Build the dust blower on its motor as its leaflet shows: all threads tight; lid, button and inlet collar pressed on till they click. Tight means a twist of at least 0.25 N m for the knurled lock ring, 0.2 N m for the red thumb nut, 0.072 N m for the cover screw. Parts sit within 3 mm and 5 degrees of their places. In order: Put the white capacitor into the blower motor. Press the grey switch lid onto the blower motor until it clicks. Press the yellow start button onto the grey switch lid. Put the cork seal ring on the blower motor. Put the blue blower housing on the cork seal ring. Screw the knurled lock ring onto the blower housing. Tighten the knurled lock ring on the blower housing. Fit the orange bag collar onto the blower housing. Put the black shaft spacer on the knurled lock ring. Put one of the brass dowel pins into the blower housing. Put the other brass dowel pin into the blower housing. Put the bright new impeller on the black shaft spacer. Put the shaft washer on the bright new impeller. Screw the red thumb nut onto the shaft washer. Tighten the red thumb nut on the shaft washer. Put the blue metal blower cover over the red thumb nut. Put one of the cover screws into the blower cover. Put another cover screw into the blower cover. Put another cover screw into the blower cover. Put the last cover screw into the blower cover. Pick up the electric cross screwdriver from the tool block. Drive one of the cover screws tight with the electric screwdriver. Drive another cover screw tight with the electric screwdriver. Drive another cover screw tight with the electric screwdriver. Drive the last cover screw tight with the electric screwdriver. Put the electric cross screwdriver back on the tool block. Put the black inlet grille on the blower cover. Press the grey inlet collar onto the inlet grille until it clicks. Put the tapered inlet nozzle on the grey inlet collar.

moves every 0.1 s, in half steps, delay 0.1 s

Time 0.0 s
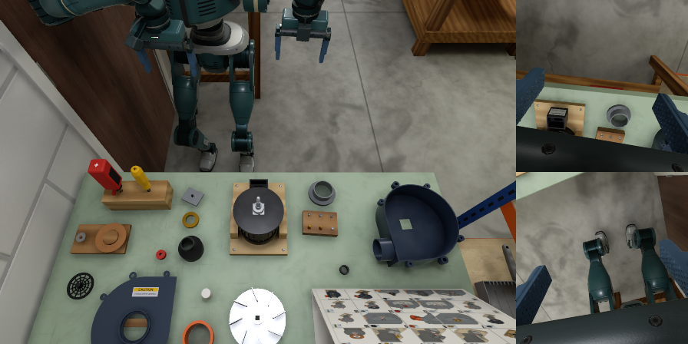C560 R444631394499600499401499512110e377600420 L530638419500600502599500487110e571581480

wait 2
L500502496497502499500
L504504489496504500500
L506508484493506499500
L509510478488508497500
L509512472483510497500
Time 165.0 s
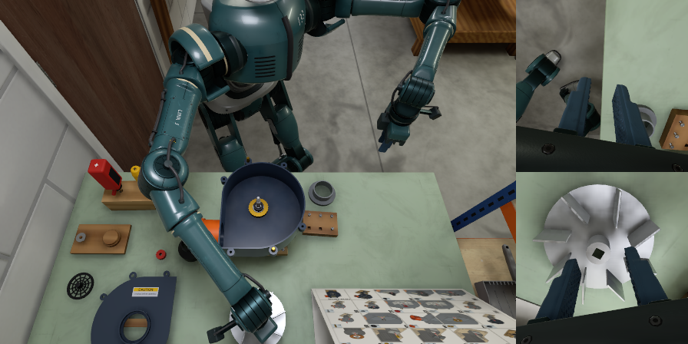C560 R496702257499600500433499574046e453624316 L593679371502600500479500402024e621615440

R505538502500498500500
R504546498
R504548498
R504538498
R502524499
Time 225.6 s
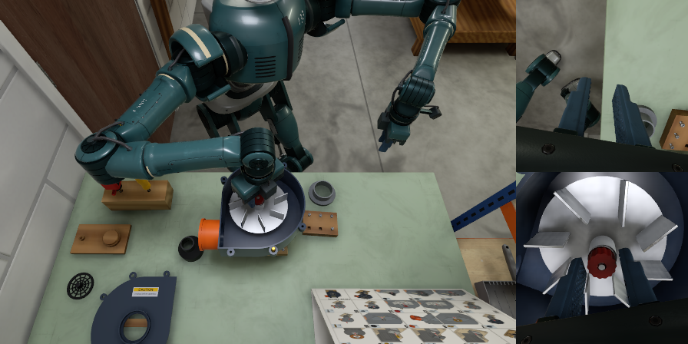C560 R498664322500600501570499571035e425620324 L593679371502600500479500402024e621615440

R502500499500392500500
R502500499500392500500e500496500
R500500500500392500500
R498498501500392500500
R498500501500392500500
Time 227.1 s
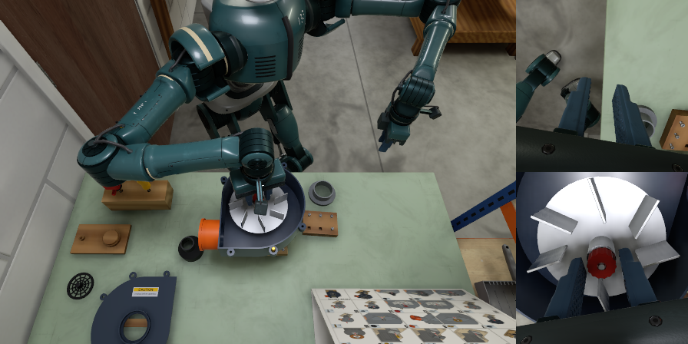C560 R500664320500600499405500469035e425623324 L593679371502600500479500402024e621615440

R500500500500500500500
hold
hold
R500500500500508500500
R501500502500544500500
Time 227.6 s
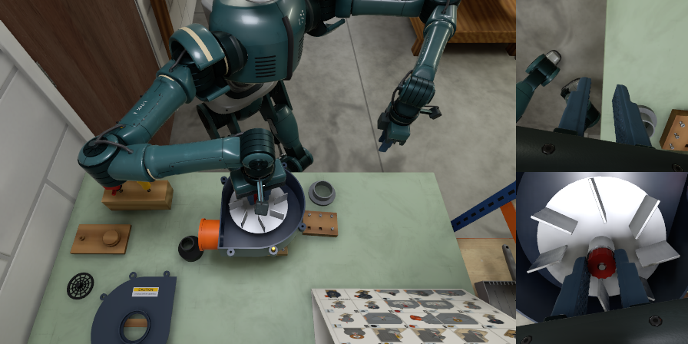C560 R500664320499600499405499470026e426623323 L593679371502600500479500402024e621615440

R501498502500582500500e498494501
R499498503500598500500
R498498501500600500500
R498498501500602500500
R498498501500602500500
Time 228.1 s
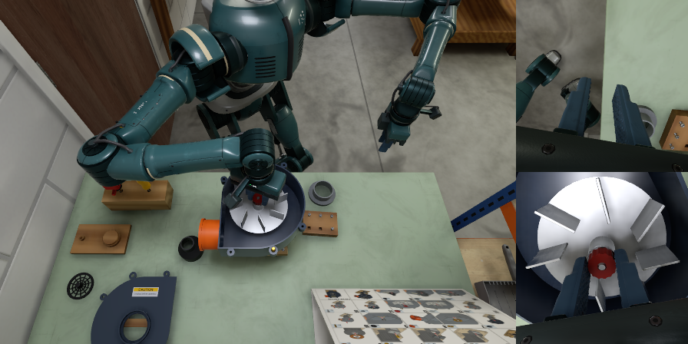C560 R499664320499600500412499548026e425622324 L593679371502600500479500402024e621615440

R499498503500602500500e496492502
R499498503500602500500
R499498503500600500500
R499498503500602500500
R499498503500602500500
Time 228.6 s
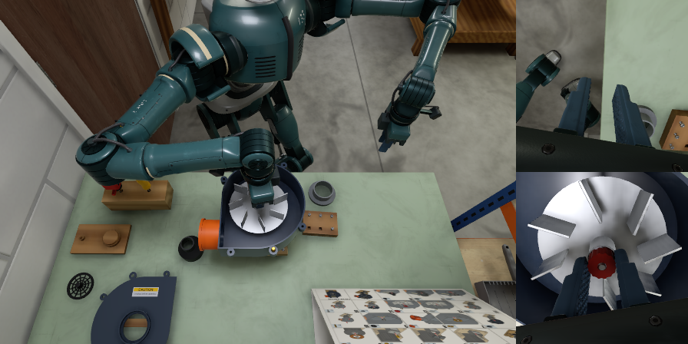C560 R498664321499600501490499600026e425621324 L593679371502600500479500402024e621615440

R499498503500602500500
R499498503500602500500e496492502
R499498503500602500500
R499498503500602500500
R499498503500596500500
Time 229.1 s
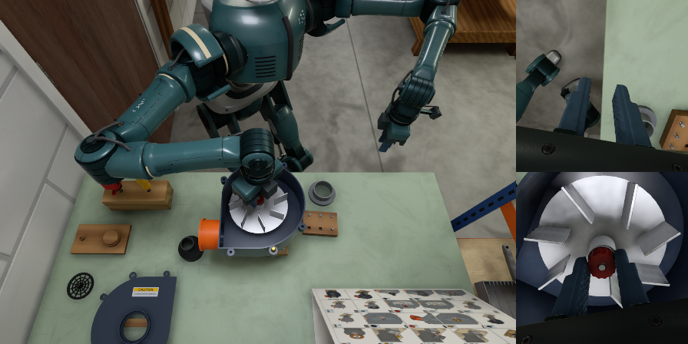C560 R498665322500600501577499563026e425620324 L593679371502600500479500402024e621614440

R499498503500570500500
R499498503500546500500
R501498502500534500500
R501498502500530500500
R501498502502530499500
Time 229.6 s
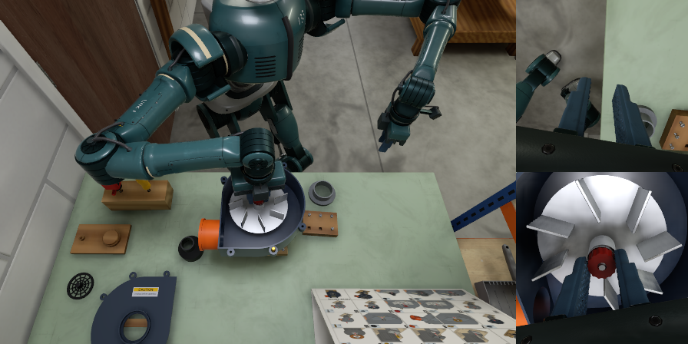C560 R499665323501600500599499514026e425621324 L593679371502600500479500402024e621615440

R501498502502532499500
R501498502500530500500
R501498502500530500500
R500498500500530500500e496492502
R500498500500530500500
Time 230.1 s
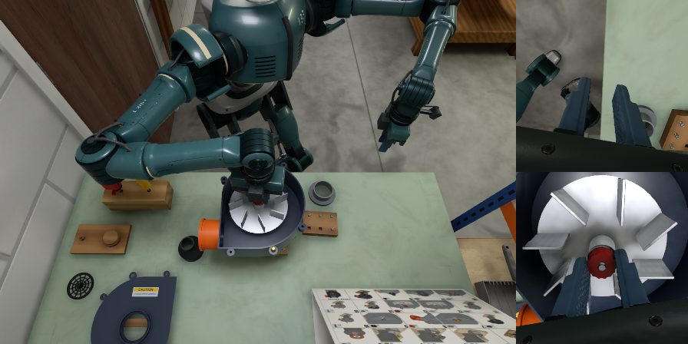C560 R499665323501600500599499484026e425621324 L593679371502600500479500402024e621614440

R500498500500532500500
R500498500500532500500
R499498498500530500500
R499498498500532500500
R500500500500532500500
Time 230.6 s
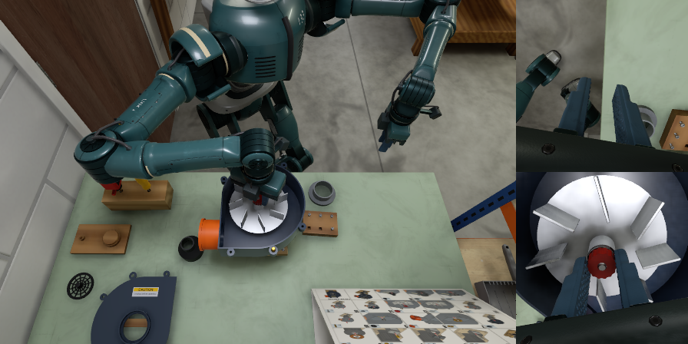C560 R500665323501600500590499456026e425620324 L593679371502600500479500402024e621615440

R500500500500530500500
R500500500500524500500
R500500500500516500500
R500500500500512500500
R500500500500512500500
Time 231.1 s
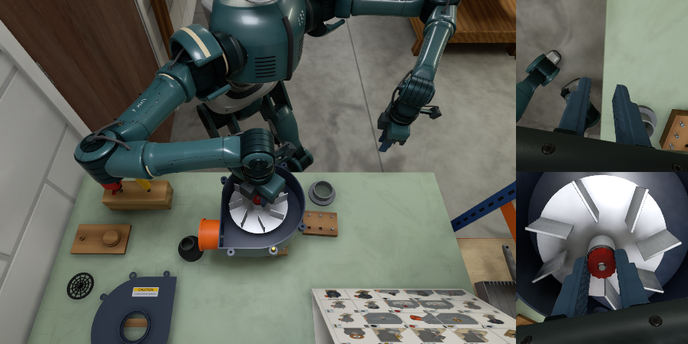C560 R500665323501600500579499438026e425620324 L593679371502600500479500402024e621615440

R500500500500512500500
R500500500500512500500
R500500500500498500500
hold
hold
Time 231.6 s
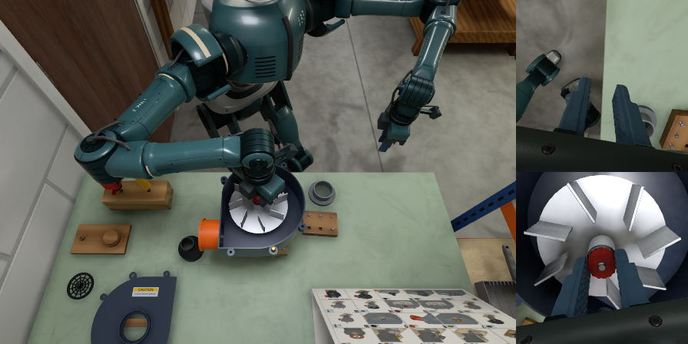C560 R500665323501600500576499435026e425620324 L593679371502600500479500402024e621615440

hold
hold
R500500500500500500515
R500500500500500500509
hold
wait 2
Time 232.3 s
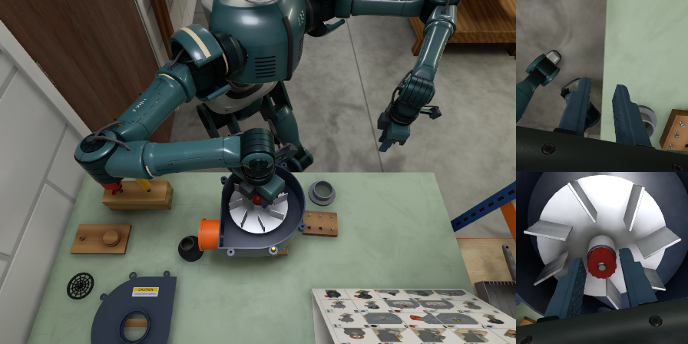C560 R500665323501600500576499435035e425620324 L593679371502600500479500402024e621615440

R500496500
R502490499
R500480500
R497474499
R492472493500498500500
R484472481500494500500
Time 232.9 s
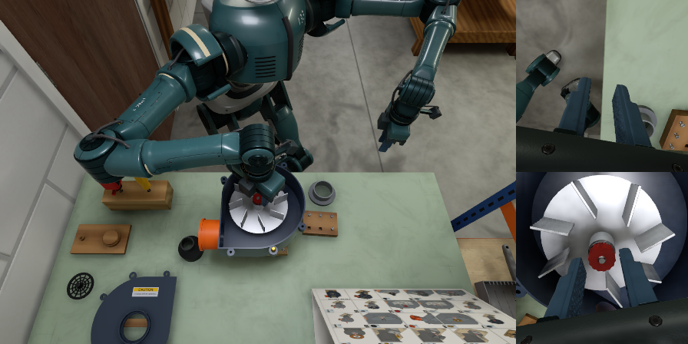C560 R500661322501600500576499435035e425619324 L593679371502600500479500402024e621615440

R469476466500490500500
R453484451500486500540
R440490433500480500540
R429498421500476500540
R425506416500476500540
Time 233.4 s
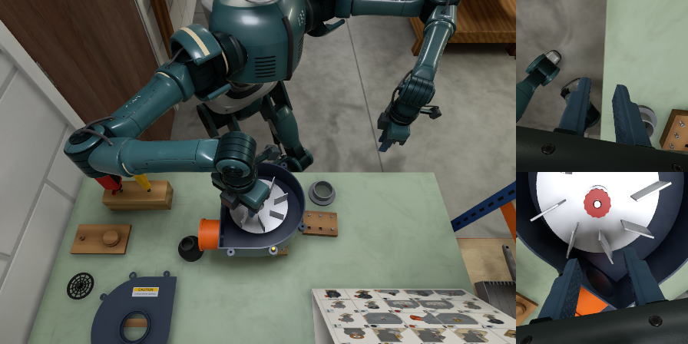C560 R490655311502600500583499445048e418620328 L593679371502600500479500402024e621615440

R422512415498476501540
R423522417498476501500
R428532421498476501500
R435548427498478501500
R442562432498482501500
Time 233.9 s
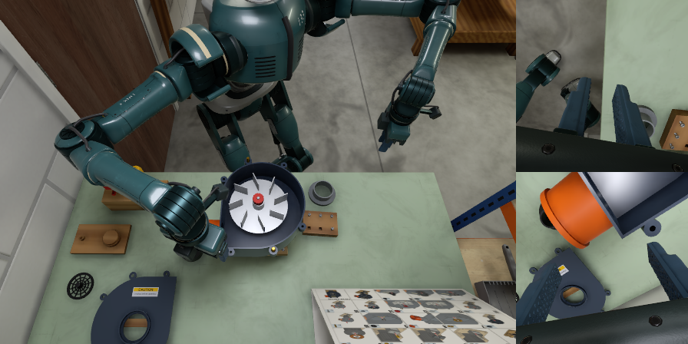C560 R468660289501600501594499465093e411623333 L593679371502600500479500402024e621615440

R442576432498482501500
R442584434498482501500
R445584440498482501500
R449584444498482501500e514506487
R451584443498482501500e522506481
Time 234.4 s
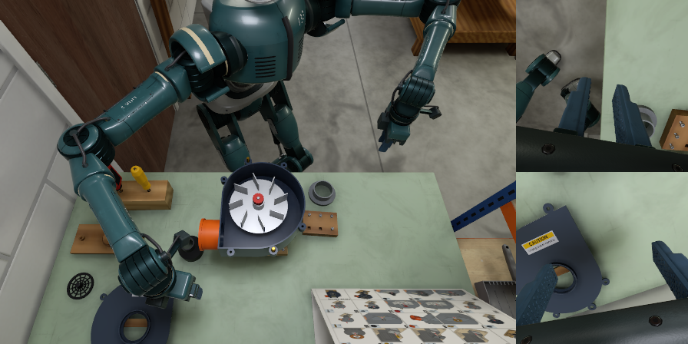C560 R451680271501600501598499482097e411626333 L593679371502600500479500402024e621615440

R451582443498484501500
R456574450498486501500
R466564461500488500500
R478550473497492499500
R490536483497496499500
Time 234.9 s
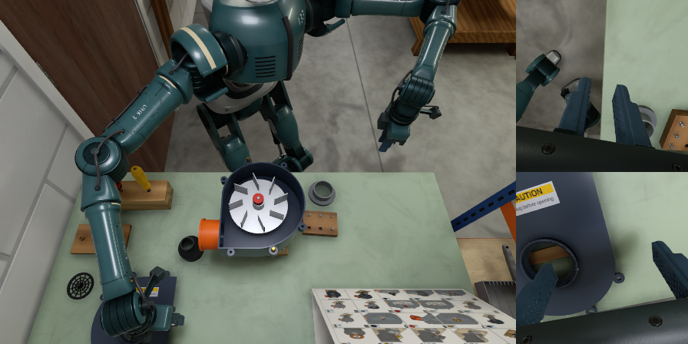C560 R438701257501600502600499496097e420630327 L593679371502600500479500402024e621615440

R496520491
R501508497
R502502499
hold
hold
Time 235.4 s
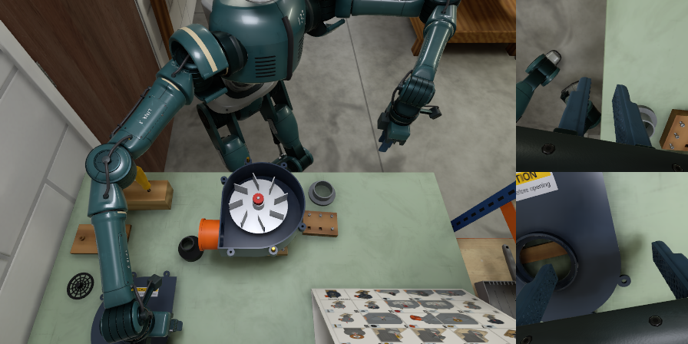C560 R437706255501600501600499498097e423632325 L593679371502600500479500402024e621615440

B499499500
B495494501
B489486501
R497502499 B483479502
B479474502
B478474502
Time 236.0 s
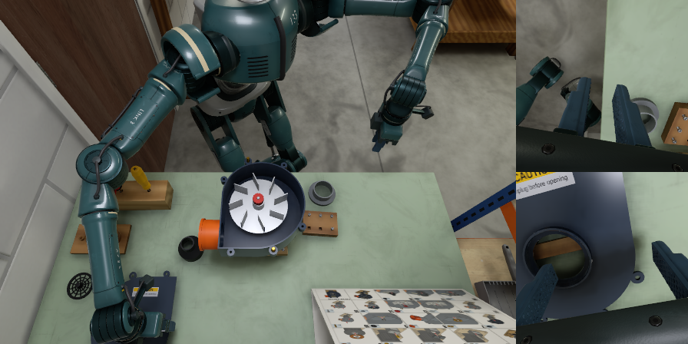C560 R431706255501600501600499499097e416632325 L587679371502600500480500402024e614615441

B481477502
B487484502
B494493501
hold
hold
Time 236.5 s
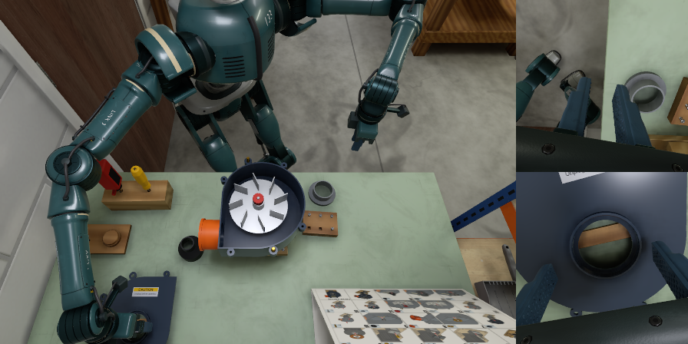C560 R418706254501600501600499499097e404632324 L573679372502600500480500402024e600615442

hold
hold
hold
hold
R500508500
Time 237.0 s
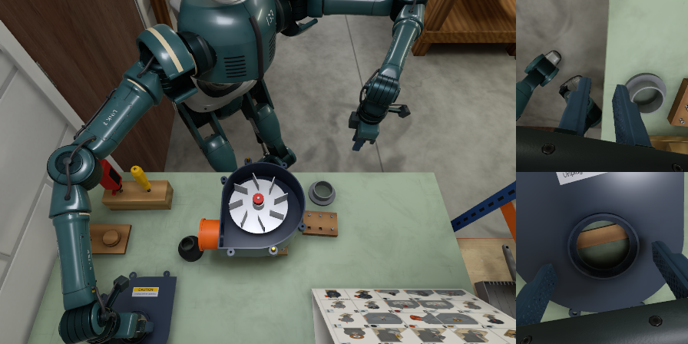C560 R419706254501600501600499499097e404632324 L574679372502600500480500402024e601615442

R500516500
R501524502
R502528504
R501524502
R500518500
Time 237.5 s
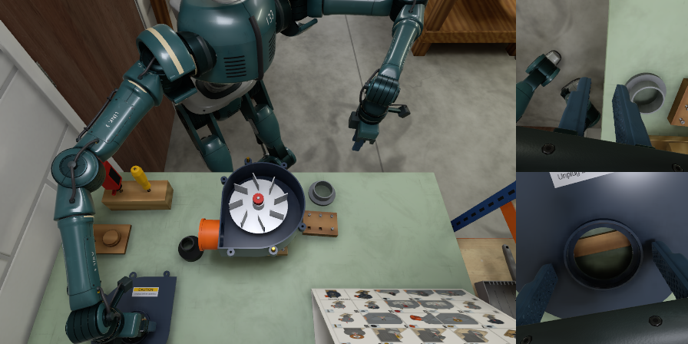C560 R419712255501600501600499499097e405634324 L574679372502600500480500402024e601615442

R500510500
hold
hold
R500500500500500500471
hold
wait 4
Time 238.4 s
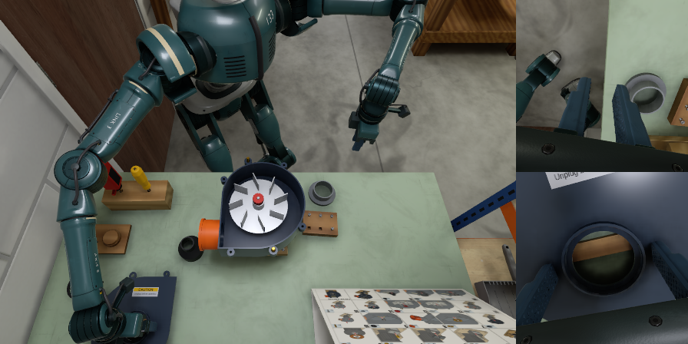C560 R419713255501600501600499499091e406635324 L574679372502600500480500402024e601615442

hold
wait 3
R500498500
R500494500
R503490501
R504480503500496500500
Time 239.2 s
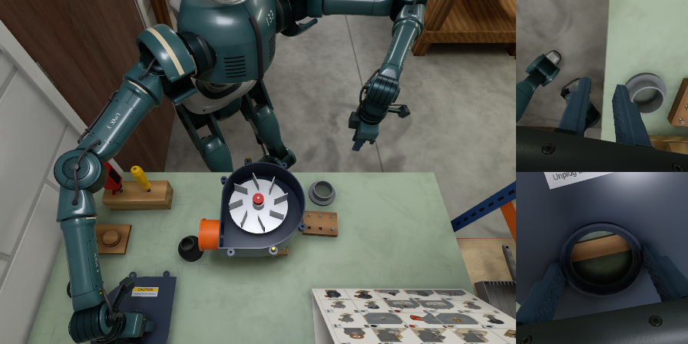C560 R419713255501600501600499499077e406635324 L574679372502600500480500402024e601615442

R507466506500492500500
R516448515500482500500
R524434522500474500500
R532418525500466500500
R538408529502458499500
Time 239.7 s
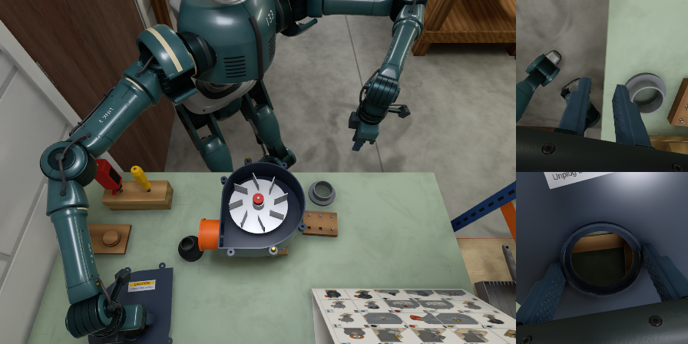C560 R422702258501600500599499512077e400630327 L574679372502600500480500402024e601615442

R541410531502456499500
R543414535500454500500
R544412537501452502500
R547408538503450501500
R548410541502448499500
